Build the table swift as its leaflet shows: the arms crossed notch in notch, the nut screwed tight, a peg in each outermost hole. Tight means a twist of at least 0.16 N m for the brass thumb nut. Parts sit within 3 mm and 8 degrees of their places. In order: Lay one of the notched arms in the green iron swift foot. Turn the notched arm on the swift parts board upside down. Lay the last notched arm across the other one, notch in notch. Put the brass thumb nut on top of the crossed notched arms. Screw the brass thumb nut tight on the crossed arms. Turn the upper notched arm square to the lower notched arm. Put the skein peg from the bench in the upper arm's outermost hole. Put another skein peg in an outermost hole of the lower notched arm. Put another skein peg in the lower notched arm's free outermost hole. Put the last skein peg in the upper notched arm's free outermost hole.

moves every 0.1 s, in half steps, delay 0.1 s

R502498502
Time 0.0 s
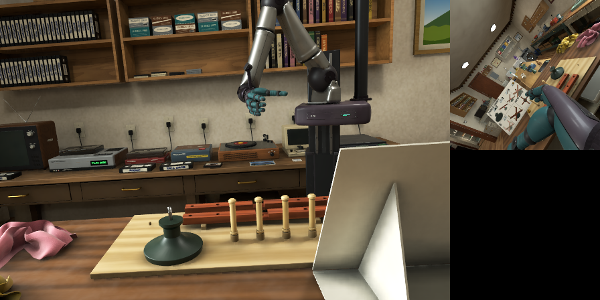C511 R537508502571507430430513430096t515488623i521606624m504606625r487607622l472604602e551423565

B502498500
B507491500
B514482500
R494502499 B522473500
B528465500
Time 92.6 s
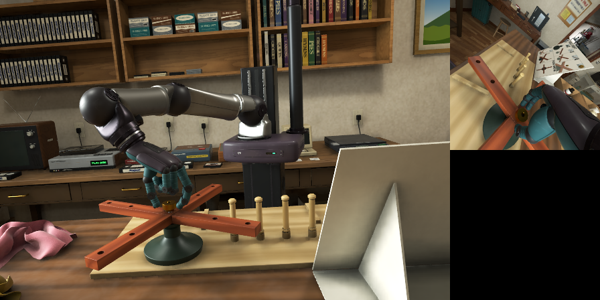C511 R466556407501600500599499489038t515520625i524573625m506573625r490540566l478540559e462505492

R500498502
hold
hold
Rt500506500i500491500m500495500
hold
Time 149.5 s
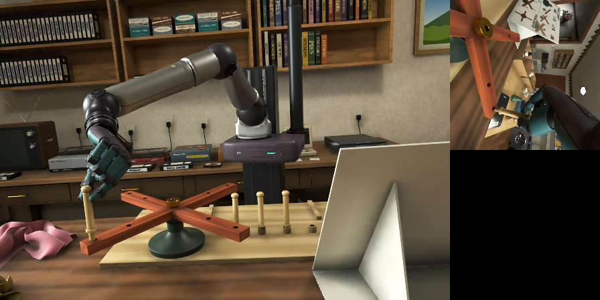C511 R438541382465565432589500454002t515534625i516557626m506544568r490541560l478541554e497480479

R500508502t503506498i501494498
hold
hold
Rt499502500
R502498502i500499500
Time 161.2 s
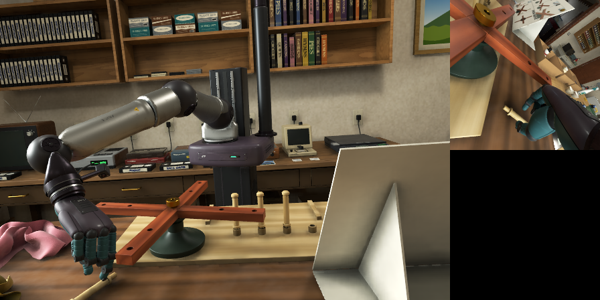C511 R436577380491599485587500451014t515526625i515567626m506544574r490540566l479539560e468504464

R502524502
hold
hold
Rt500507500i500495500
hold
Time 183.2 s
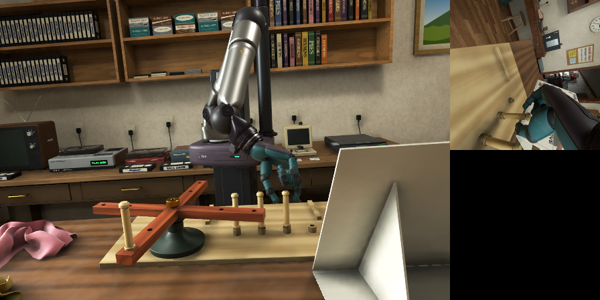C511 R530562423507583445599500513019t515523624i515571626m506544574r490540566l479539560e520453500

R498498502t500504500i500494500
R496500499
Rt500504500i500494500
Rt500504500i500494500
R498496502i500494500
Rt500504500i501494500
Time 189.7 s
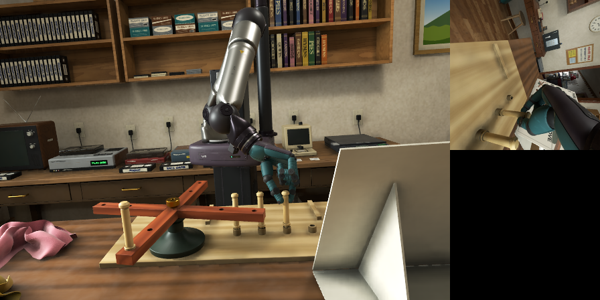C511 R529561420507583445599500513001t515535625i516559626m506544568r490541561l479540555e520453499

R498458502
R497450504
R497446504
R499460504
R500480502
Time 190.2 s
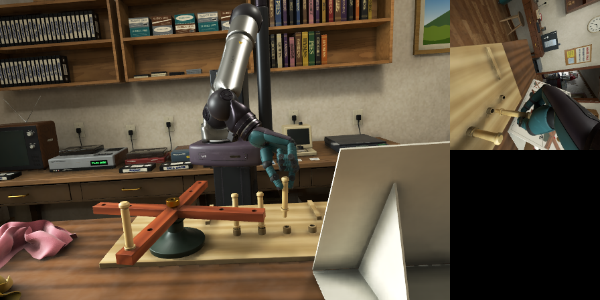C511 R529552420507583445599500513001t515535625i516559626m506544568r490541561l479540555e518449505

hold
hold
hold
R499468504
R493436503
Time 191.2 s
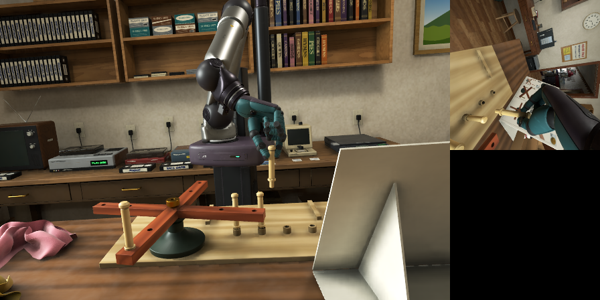C511 R520534421504583444600500507001t515535625i516559626m506544568r490541561l479540555e512442516

R348490510500528500500
R348494512500528500500
R346496512500528502500
R346498512500526502500
R346498512500526500500
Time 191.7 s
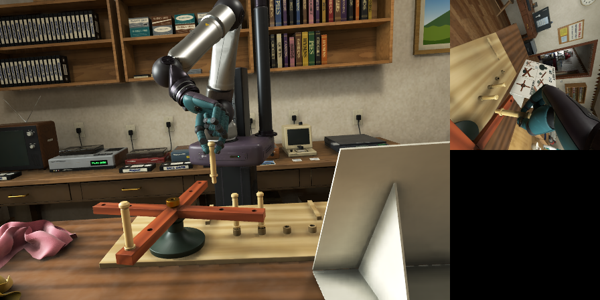C511 R486531423493583444599500486001t515535625i516559626m506544568r490541561l479540555e505441514

R346498512500528500500
R346498512500528500500e466522448
R346498512500528500500
R348500512500526500500
R354502511500526502500
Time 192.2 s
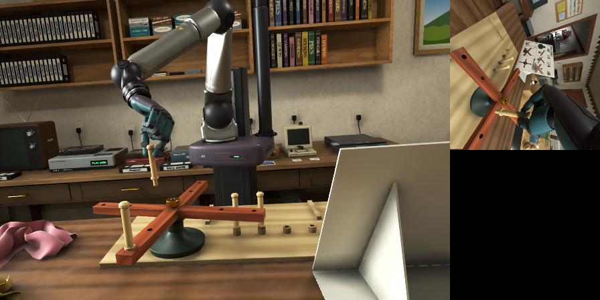C511 R452531425481583447594500466001t515535625i516559626m506544568r490541561l479540555e497445504

R367508511500524502500
R399524508500518502500
R436542506500512500500
R469536503
hold
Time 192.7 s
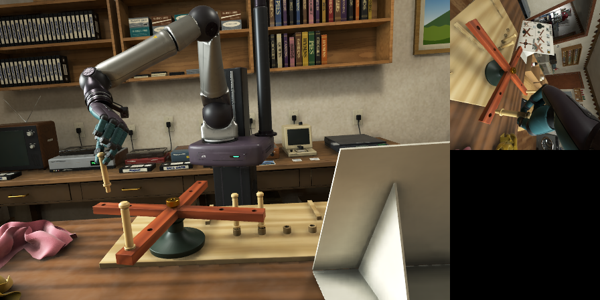C511 R426535427473583451588500452001t515535625i516559626m506544568r490541561l479540555e486452494

hold
R502500502
hold
hold
hold
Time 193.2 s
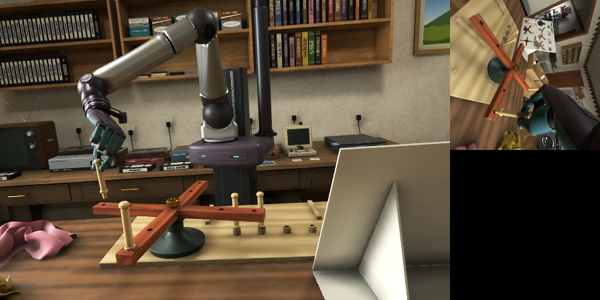C511 R424538427473583451587500451001t515535625i516559626m506544568r490541561l479540555e485453492

hold
R502498502
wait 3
R498504502492500501500
R496508501484500501500
R496510501486500502500
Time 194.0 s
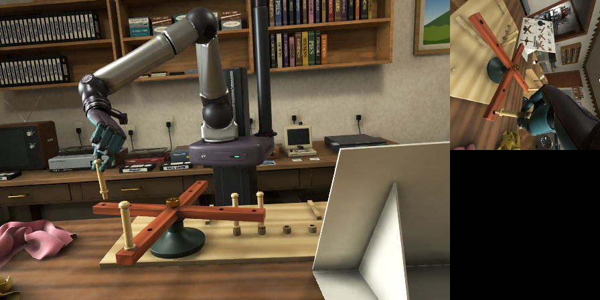C511 R424538427472582449587499451001t515535625i516559626m506544568r490541561l479540555e485453492

R498510502
R498508502496500501500
R500508502
R500508502
R500506502
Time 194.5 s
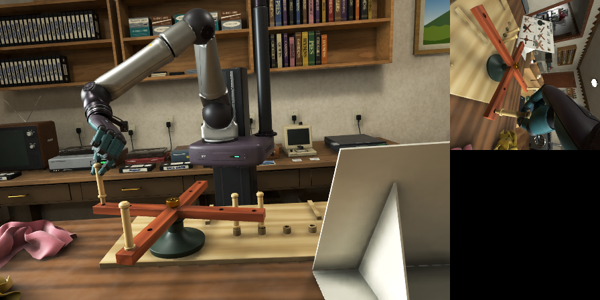C511 R424540426472578445587497451001t515535625i516559626m506544568r490541561l479540555e483453492

R500506502
hold
hold
hold
R500502502
R500504502
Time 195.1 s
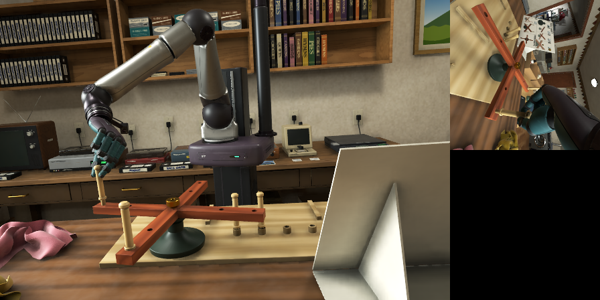C511 R424541426472578445587497451001t515535625i516559626m506544568r490541561l479540555e483454491

hold
R499502504
hold
hold
R502500502
hold
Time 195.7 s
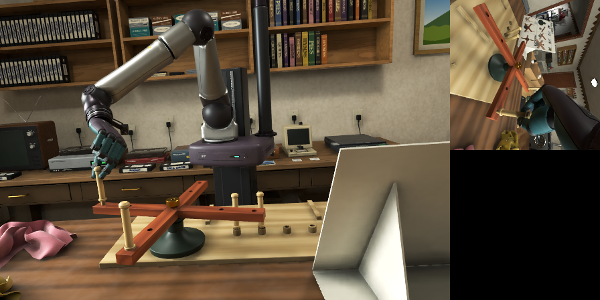C511 R424542426472578445587497451001t515535625i516559626m506544568r490541561l479540555e483454491

hold
R500504502
R500510502
R500514502
R500514502
hold
R500504502
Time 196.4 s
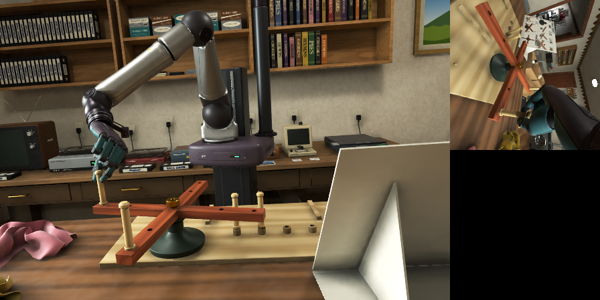C511 R424544426472578445587497451001t515535625i516559626m506544568r490541561l479540555e482455490

hold
hold
hold
R500498502502500502500t501504499i501496499
R499498504503500505500t500501500i500499500
R501498504503500505500t500498500i500502500
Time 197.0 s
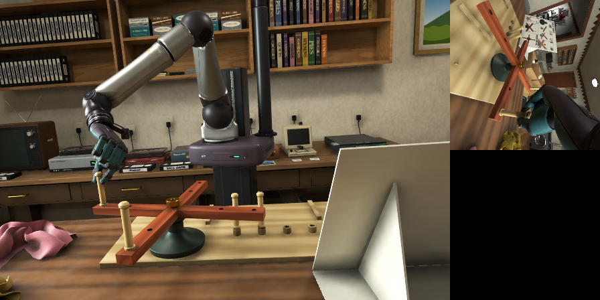C511 R424545426471579445587497451001t515535625i516559626m506544568r490541561l479540555e482455490

R505498507t500496500i499504500
R521490524t500490499i499510499m500500502r500500501l500500501
R544480539500496500500t500490499i499510499m500499503r500500502l500499502
R585480540502488500500t500493499i500507499m500499504r500499503l500499504e549462546
R622486525502480498500t500498500i500502500m500499503r500499503l500499503
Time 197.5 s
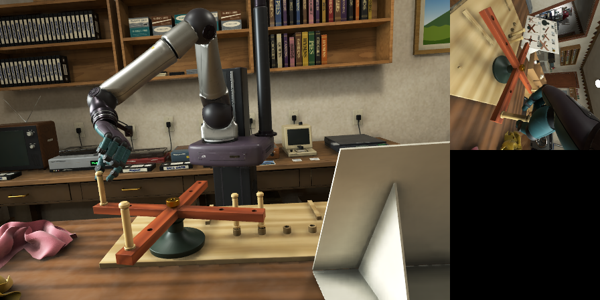C511 R427544429470579446587500451014t515526625i515567625m506544570r490541562l479540556e485452493

R646494509504476499500m500500502
R656498500504474499500m500500502r500500502l500500501
R658498499504472499500m500501502
R660498499504472499500
R658502499504472499500
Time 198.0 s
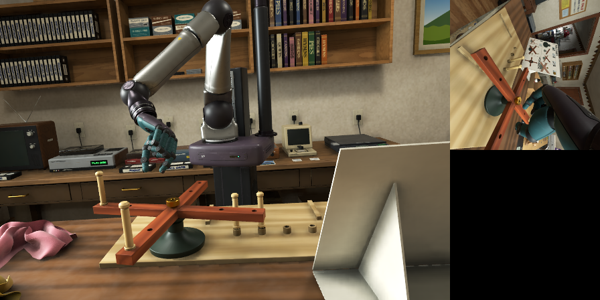C511 R458542432480580444595501467017t515524624i515570626m506543574r490540565l478539559e498444506

R658506499504472499500l501500501e538488539
R656516498502472498500e539496522
R654528498502472498500
R642550498502474498500
R626570496502476498500
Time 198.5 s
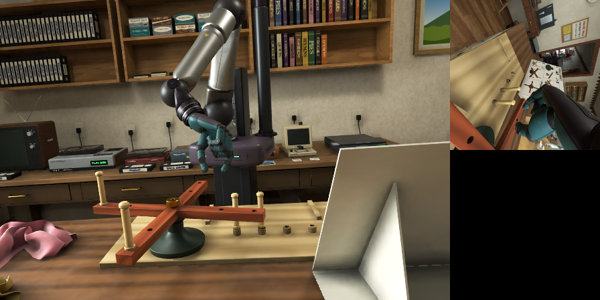C511 R494545430492582443599501488018t515524624i515570626m506544574r490540566l479539560e507442514

R597576487502482498500
R571572475502488498500
R540554466
R518536464
R504518474498498500500
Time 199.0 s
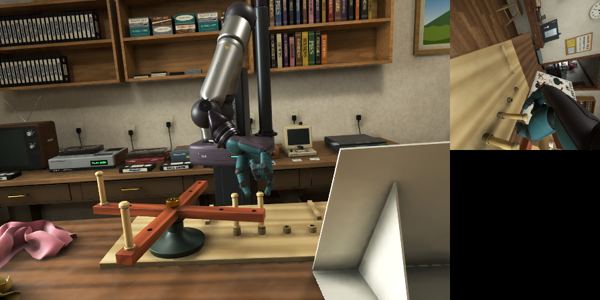C511 R515560426500583444600500501018t515524624i515570626m506544574r490540566l479539560e514449503

hold
hold
hold
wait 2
R498496502
hold
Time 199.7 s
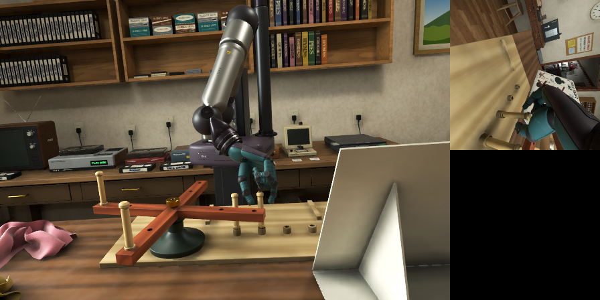C511 R516563423501583444600500502018t515524624i515570626m506544574r490540566l479539560e515452499

hold
R497498504
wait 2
Rt500505500i500494500
R498498502
Rt500505500i500494500
Rt500505500i501494500
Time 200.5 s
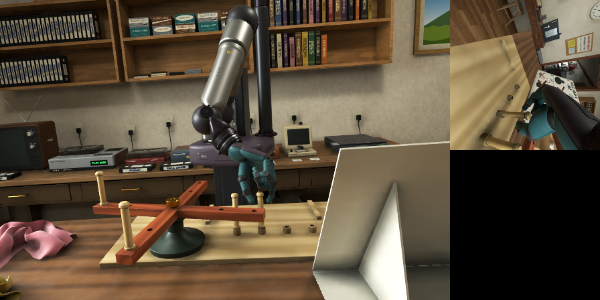C511 R515562423501583444600500502012t515528625i515566626m506544574r490540566l479539560e515452499

Rt500504500i501494500
Rt500505500i501494500
Rt500505500i501494500
Rt500501500i500497500
Rt500504498i500494498m500500499r500500499l500500499
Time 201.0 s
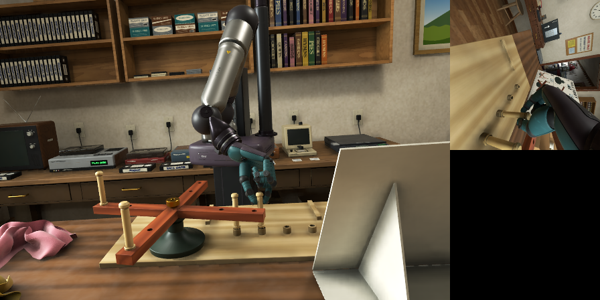C511 R515562422501583444600500502003t515533625i516559626m506544574r490540566l479539560e515452499

Rt500505498m500500497r500500497l500500497
Rt501508498i501493498
Rm500500497r500500497l500500497
Rm500500497
Rm500500497r499501498l500501498
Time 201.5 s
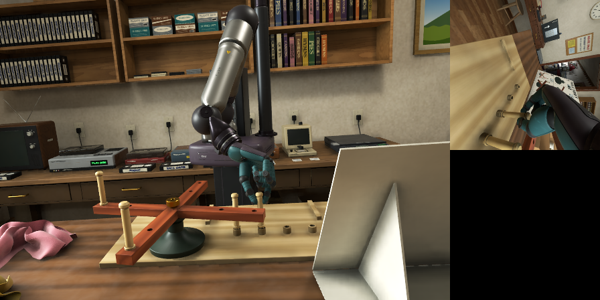C511 R515562422501583444600500502002t515534624i516557626m507544571r491540563l479539557e515452499

hold
hold
R499492504
R497482504
R498470502
R498462502
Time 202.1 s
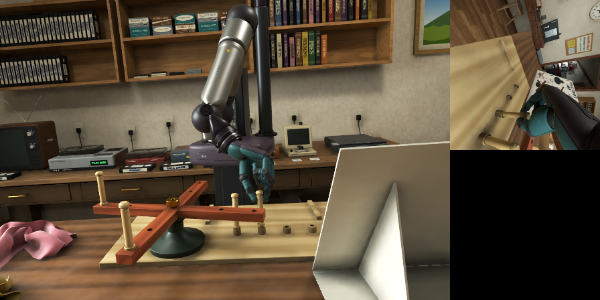C511 R515561423501583444600500502002t515534625i516557626m507544569r490541561l478540555e515451500

R500452502
R500444502
R499450504e499482532
R497468504
hold
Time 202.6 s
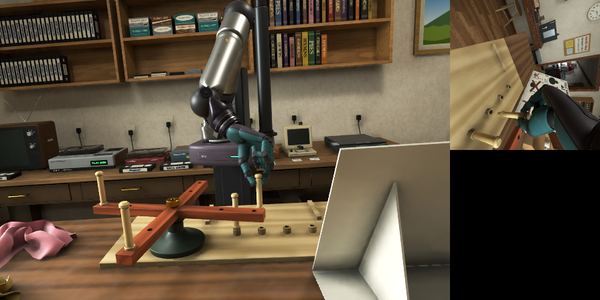C511 R515551423501583444600500501002t515534625i516557626m507544569r490541561l478540555e513447507

hold
hold
hold
R500470502
R498440498t499506499m500500499r500501499
R494412477504496499500
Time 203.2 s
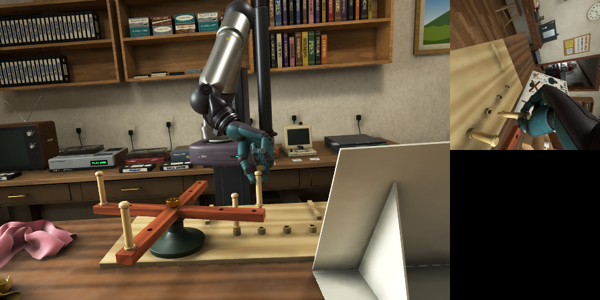C511 R515549423501583444600500502002t515534625i516557626m507544569r490541561l478540555e513446508

R485408451508492499500
R477428415512486500500
R471460400514484502500
R477502415512486502500
R482530445508490501500
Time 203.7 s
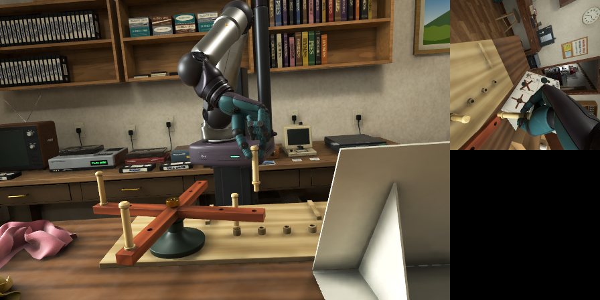C511 R512533410504586449600500509002t514533625i516557626m507544568r490542560l478540555e512448504

R490530476t501507498
hold
hold
hold
R502504502
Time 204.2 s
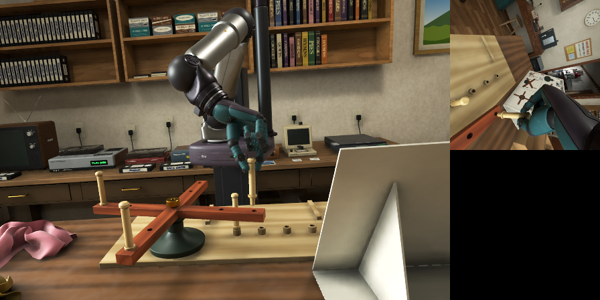C511 R510537403506588453599500513002t514534625i516557626m507544568r490542560l478540555e511454494

R504506501
R504508501
R502508502
R500508502
R497508504
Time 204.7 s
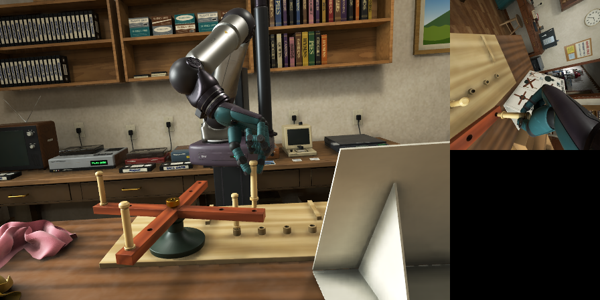C511 R511539402506588453599500513002t514534625i516557626m507544568r490542560l478540555e512455493

R498508502
R497506504
R500506502
R499504504
hold
